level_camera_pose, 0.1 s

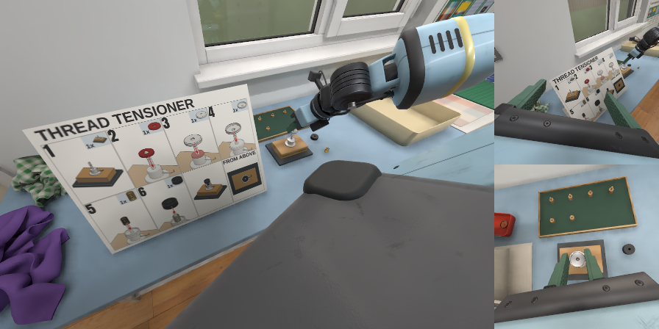R 154 332 439, -28 83 48, 86 0 51, 29. L -294 93 30, 17 28 94, 88 38 -28, 110. Base. Head -42 50. Camera 1201, 0 76 64, 100 0 0
R538583360472583548586500551029 L426523257517528594588538472110 B500500500 E500500

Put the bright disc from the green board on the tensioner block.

R538586360472583548586500551019 E501500
